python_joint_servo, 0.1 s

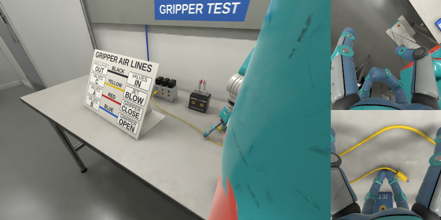R joints 11 91 -83 112 34 -33 105, 129 -546 16, 0 -14 -99, 73 -68 9, 88, tips 0 -95 109, 95 0 109, 0 7 125, -8 0 125. L joints 113 32 -58 72 -69 115 -16, 415 47 605, 0 0 -100, 0 -100 0, 50, tips 0 32 123, 73 0 123, 0 -32 123, 17 0 79. Torso joints 657. Base. Head -57 35. Camera 123 -74 408, 44 -69 -58, -84 -54 0
right.servo_j([0.191, 1.591, -1.450, 1.951, 0.590, -0.577, 1.836])
right.gripper.move(0.088)
right.move_thumb(0.000, -0.095, 0.109)
right.move_index(0.095, 0.000, 0.109)
right.move_middle(0.000, 0.007, 0.125)
right.move_ring(-0.008, 0.000, 0.125)
left.servo_j([1.976, 0.551, -1.010, 1.262, -1.202, 2.008, -0.287])
left.gripper.move(0.050)
left.move_thumb(0.000, 0.032, 0.123)
left.move_index(0.073, 0.000, 0.123)
left.move_middle(0.000, -0.032, 0.123)
left.move_ring(0.017, 0.000, 0.079)
torso.move(0.657)
base.move(0.000, 0.000, 0.000)
head.move(-0.999, 0.618)

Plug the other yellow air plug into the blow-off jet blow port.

right.servo_j([0.197, 1.637, -1.449, 1.989, 0.611, -0.574, 1.822])
right.gripper.move(0.073)
right.move_thumb(0.000, -0.095, 0.108)
right.move_index(0.095, 0.000, 0.110)
right.move_middle(0.000, 0.003, 0.123)
right.move_ring(-0.006, 0.000, 0.124)
left.gripper.move(0.049)
left.move_middle(0.000, -0.031, 0.123)
